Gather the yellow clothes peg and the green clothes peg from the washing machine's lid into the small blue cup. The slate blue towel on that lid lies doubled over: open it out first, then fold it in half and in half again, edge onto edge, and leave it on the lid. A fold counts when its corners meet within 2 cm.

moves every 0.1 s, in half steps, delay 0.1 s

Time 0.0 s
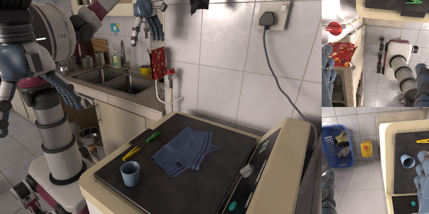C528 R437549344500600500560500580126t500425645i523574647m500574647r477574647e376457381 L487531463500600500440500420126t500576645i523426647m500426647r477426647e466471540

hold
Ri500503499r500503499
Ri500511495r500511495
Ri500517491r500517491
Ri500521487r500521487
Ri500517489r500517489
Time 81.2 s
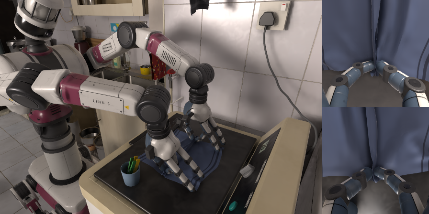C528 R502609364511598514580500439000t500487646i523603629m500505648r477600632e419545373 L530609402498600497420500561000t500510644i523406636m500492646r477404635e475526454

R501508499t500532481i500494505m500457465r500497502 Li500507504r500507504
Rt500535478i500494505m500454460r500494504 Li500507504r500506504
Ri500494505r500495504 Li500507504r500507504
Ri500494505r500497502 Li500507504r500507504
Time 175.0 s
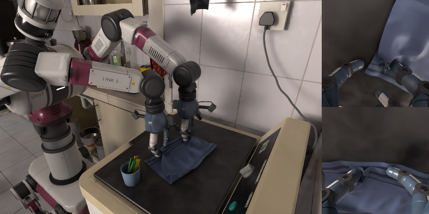C528 R500609388511599499542496591036t500469644i523601630m500523645r477602630e417534376 L524609409505600502462503407041t500533645i523398630m500474646r477398629e463516449

R500502494t500500501i500498502m500508502r500498502 L503506506t500499501
R500500494t500490504i500504497r500504496 L503506506t500498501
R500502494t500485505m500527509 L502504507t500496500
R498504493m500512503 L502504507t500495500
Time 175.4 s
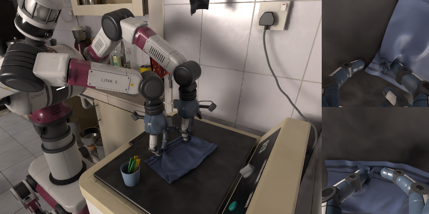C528 R499609387511599500542496591024t500478643i523600631m500520645r477600632e416534375 L525609410505600501462503407041t500533645i523397629m500474646r477398629e463516450

R498506493t500492502i500501499m500503501r500504496 L504506507t500494500
R497506492t500491502r500504496 L504506507t500493500
R497506492t500491502 L504504507t500493499
R497506492t500490502 L503506508t500493499
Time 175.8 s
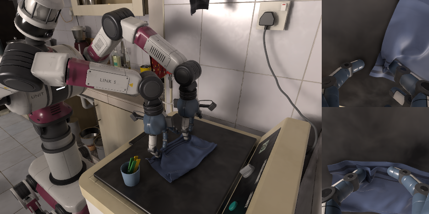C528 R499609386512599500542496591034t500475644i523601630m500527647r477598633e416533374 L525609411505600501462503407038t500531646i523397629m500474646r477398629e464516450

R498506493t500490502i500502498 Lt500494499
R497506492t500490502r500504496 L503504506t500494499
Rt500490502 L504504507
R497506494t500489502
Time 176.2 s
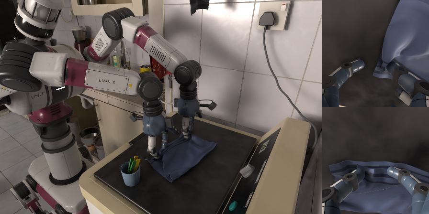C528 R498609385512599499542496591035t500474644i523601631m500527647r477598633e415533373 L525609412505600501462503407034t500527645i523397629m500474646r477398629e464515451

R497504494
Rt500489502r500504496 L501504501
Rt500490502 Lt500498500
Rr500506494
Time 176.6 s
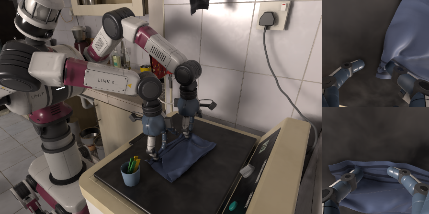C528 R498609385511599499542496591039t500470645i523601631m500527647r477598633e415533373 L526609413505600502462503407033t500526645i523397629m500474646r477398629e464515451

Lt500499500
Rt500493502
R500506497501498499500t500494502r500504496 L503500500
R497506497503492497500 L503492500t500499500
R494506497506486497500t500495501 L501484499
R493506499507482498500t500496501 L499478499t500501500
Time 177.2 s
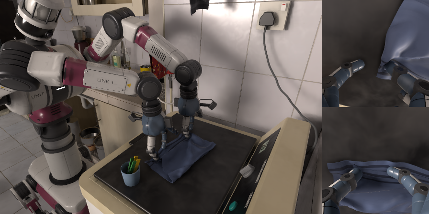C528 R498609384512599500540495592040t500469646i523601631m500527647r477599633e414532372 L526609413505600502462503407033t500525645i523397629m500474646r477398629e464515451

R494506500508478497500t500497501 L499478499t500502500
R494506500507478496500r500504496 L496482499500500503500
R496506499507478496500t500498500 L494486497
R496506499508478497500t500499500 L491490497500502503500
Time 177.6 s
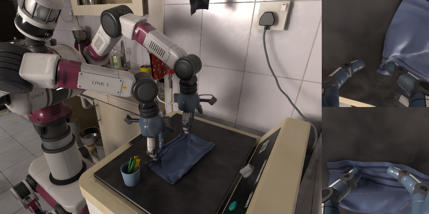C528 R496608385514599506526491596040t500468646i523601631m500527647r477598633e412532368 L525604413504600502462504407034t500526645i523397629m500474646r477398629e463513452

R496506499508478497500t500499500 L490492496500502503500
R496506499507480498500t500501500r500504496 L490496496501502504500
R497506500504484499500 L491498497
R499506501504488499500 L493500499500500503500
